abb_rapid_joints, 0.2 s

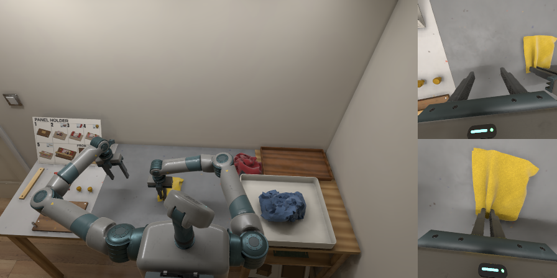R joints 87 -10 -101 83 -92 80 -87, 506 198 18, 0 -1 -100, 1 -100 1, 14. L joints 72 68 -64 101 -87 94 34, 560 443 118, 0 -17 -99, 4 -98 17, 77. Torso joints 652. Base. Camera -355 -85 1349, 71 2 -70, 5 -100 2
T_ROB_R: MoveAbsJ [87.4,-10.0,-101.0,82.7,-91.6,79.6,-87.3], vmax, fine, tool0;
T_ROB_R: g_MoveTo 13.6;
T_ROB_L: MoveAbsJ [71.7,68.2,-64.3,100.7,-86.9,94.2,33.8], vmax, fine, tool0;
T_ROB_L: g_MoveTo 77.2;
Set_torso [652.4];
Set_base [0.0,0.0,0.0];

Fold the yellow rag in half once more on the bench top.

T_ROB_R: MoveAbsJ [90.6,-9.7,-101.2,88.2,-94.8,79.5,-81.5], vmax, fine, tool0;
T_ROB_R: g_MoveTo 7.1;
T_ROB_L: MoveAbsJ [71.7,68.2,-64.3,100.8,-86.9,94.2,33.8], vmax, fine, tool0;
Set_base [0.0,0.1,0.0];
